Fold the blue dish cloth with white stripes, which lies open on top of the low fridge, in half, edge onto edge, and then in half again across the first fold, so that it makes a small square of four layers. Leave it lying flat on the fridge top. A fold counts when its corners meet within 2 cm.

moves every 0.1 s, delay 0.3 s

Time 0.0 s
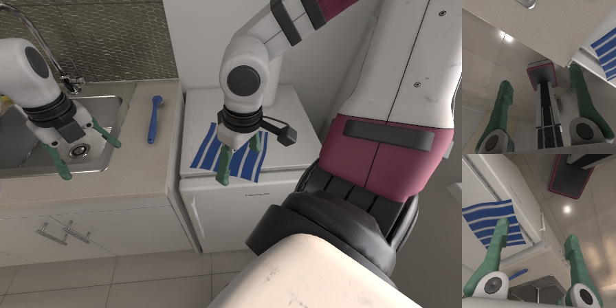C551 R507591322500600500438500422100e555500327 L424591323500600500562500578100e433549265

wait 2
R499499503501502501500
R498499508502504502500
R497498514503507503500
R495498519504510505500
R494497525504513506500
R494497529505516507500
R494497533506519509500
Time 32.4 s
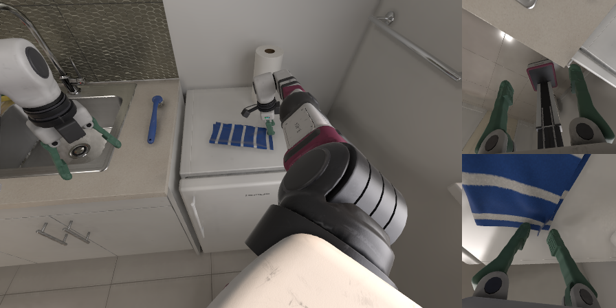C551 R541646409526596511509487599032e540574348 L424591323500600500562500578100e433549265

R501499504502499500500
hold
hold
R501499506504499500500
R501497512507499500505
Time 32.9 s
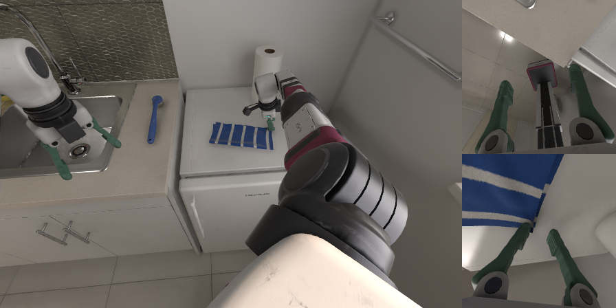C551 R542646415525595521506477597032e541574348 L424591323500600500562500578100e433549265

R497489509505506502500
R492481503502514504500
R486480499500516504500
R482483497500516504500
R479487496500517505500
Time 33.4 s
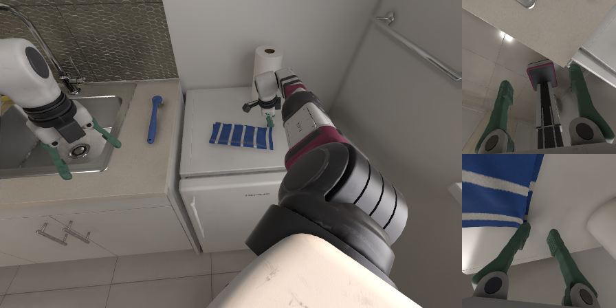C551 R540642418524594526513471595032e541574348 L424591323500600500562500578100e432549265

R477489496501517505500
R476491496501516505500
R476493496501516505500
R476494496501516505500
R476494496502516505500
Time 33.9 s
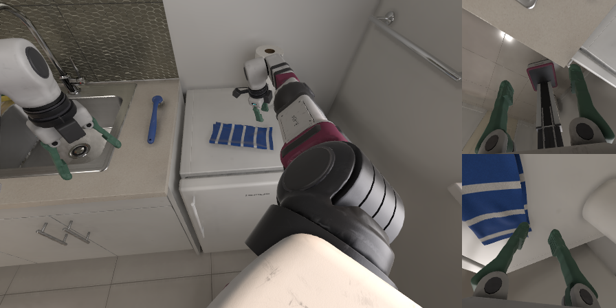C551 R530634417523595519545472585037e537569350 L424591323500600500562500578100e433549265

R475495496502516506500
R475496496502516506500
R475497496502516506500
R475497496502516506500
R475497496502516507500
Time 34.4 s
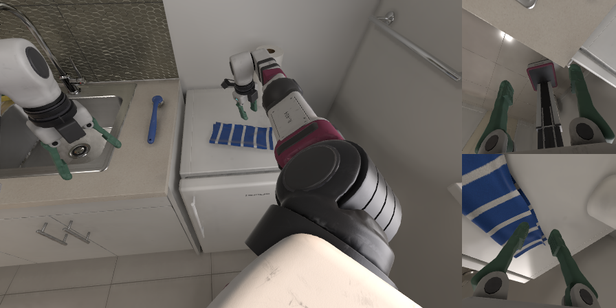C551 R516631414518597515571477566037e530568351 L424591324500600500562500578100e433549265

R475497496502516507500
R475499496501516507500
R475500496501516507500
R475500496502516507500
R475500496502516508500
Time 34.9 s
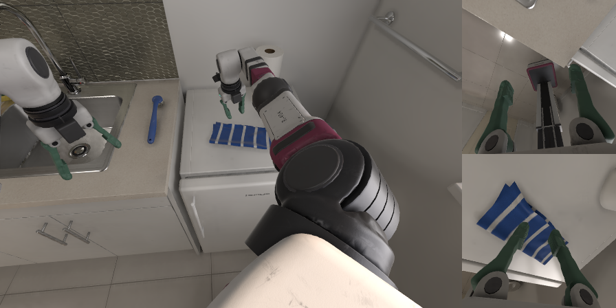C551 R502630412510598514590485540037e524567351 L424591324500600500562500578100e433549265

R476502496501516508500
R476503496501516508500
R477506497501516508500
R480509497501515507500
R487506498501509505500
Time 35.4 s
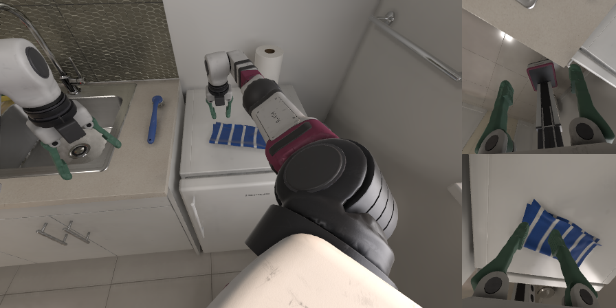C551 R490630410502599514599497512037e519568350 L424591324500600500562500578100e433549265

hold
hold
R501500500500500500500
hold
hold
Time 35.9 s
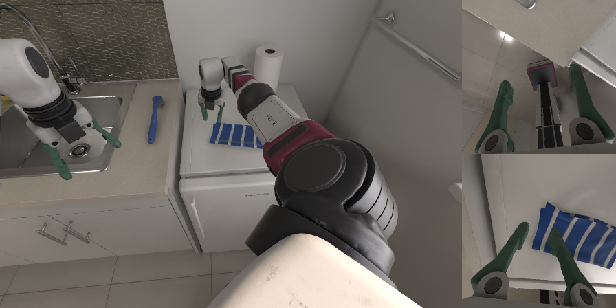C551 R481633408494599516599507492037e516569349 L424591323500600500562500578100e433549265

hold
R500499499 L500501499
Re503506500 L500504499e500505500
Re504509501 L500508500e500508500
Re504510501 L500510500e500511500
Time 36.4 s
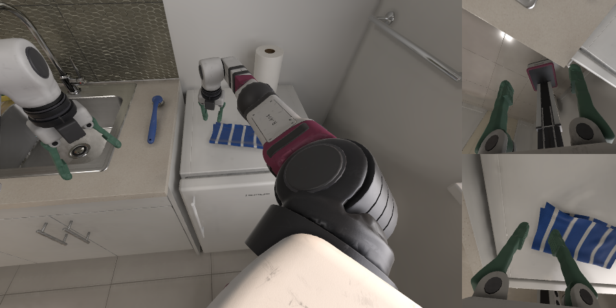C551 R482633408495599516599507491037e516569349 L424591324500600500562500578100e433549265

Re504511501 L500513500e500513500
Re504512502 L500516500e500516500
R500499500e503513502 L500517500e500518500
Re503513502 L500518500e500519500
Re502513502 L500519499e500520500
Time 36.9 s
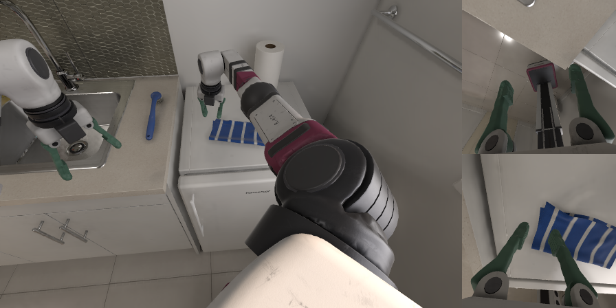C551 R482627408494599516599507491037e518568349 L424592323500600500562500578100e433549265

Re502512502 L500520499e500520500
Re501512502 L500520500e500520500
Re501512502 L500520500e500520500
R500500500e500512502 L500518500e500519500
Re500510502 L500516500e500517500
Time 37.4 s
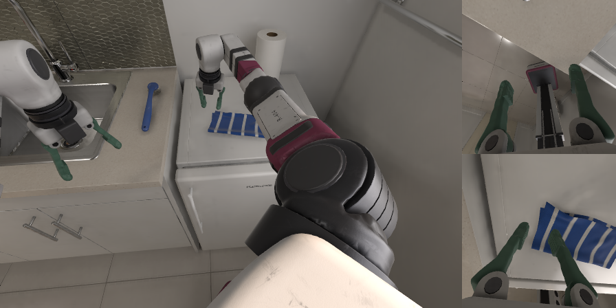C551 R482617408494599516599507491037e520565350 L424592323500600500562500578100e433549265

Re500508501 L500514500e500515500
Re500506501 L500512499e500513500
R500500499e500505501 L500510499e500510500
Re500504500 L500507500
R500501500
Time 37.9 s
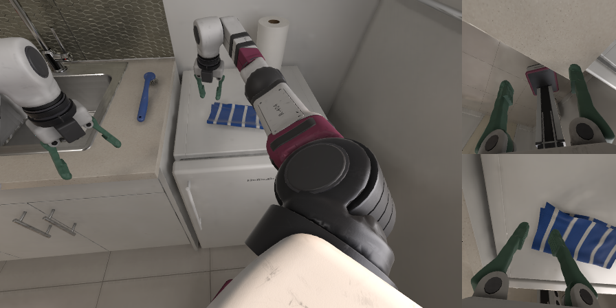C551 R482606408494599516599507491037e520561351 L424591323500600500562500578100e433549265

hold
hold
L500501499
hold
R500500500500500500511
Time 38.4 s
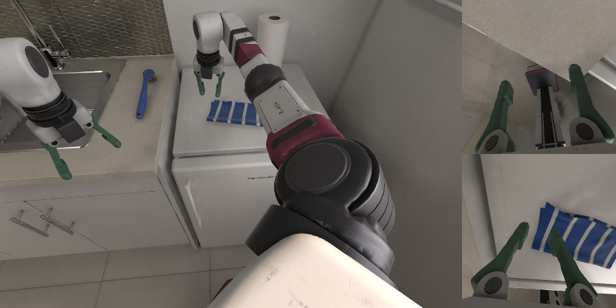C551 R482604408494599516599507491037e520560352 L424591323500600500562500578100e433549265

R502501500500504499500 L500500500
R505503500500510498521
R507504501501514498500
R507505501501516498523
R508506501500516498500
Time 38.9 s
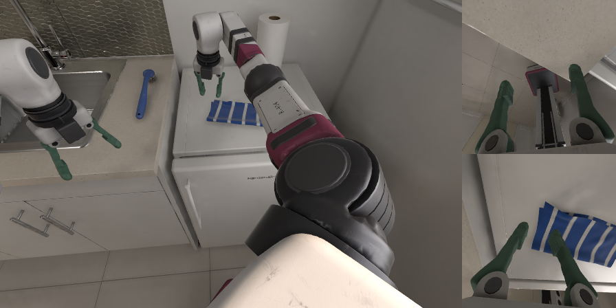C551 R482605408496599516599506487042e519561352 L424591323500600500562500578100e433550265

R507507501500515498517
R507508501500515498500
R507508500500515498500
R507509500501515498500
R507511501501515498500
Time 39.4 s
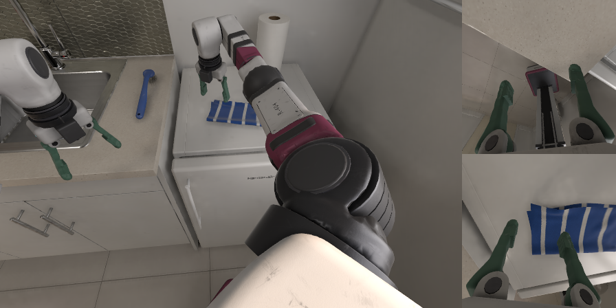C551 R486608409505598517591503458077e519561351 L424591323500600500562500578100e433550265

R507512501500515498500
R507512501500515497500
R505509500501511498500
R502504500
hold
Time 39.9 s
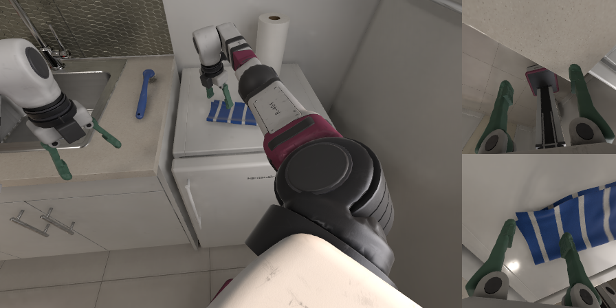C551 R490614410513598514575499434080e516561351 L424591323500600500562500578100e433550265

hold
R500500499500500500500
R500504498
R501509498
R501510499
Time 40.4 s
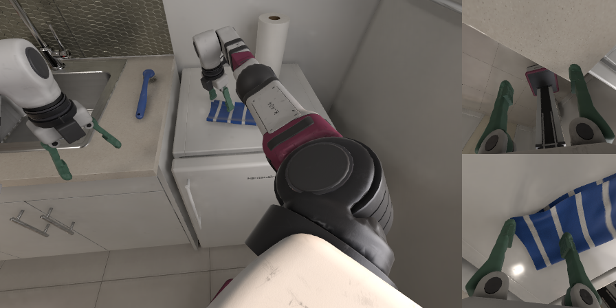C551 R491616410515598514570499429080e515560351 L424591323500600500562500578100e433550265

R501508500
R500504500
R500503499500500500506
R501504499
R503504498499500499512
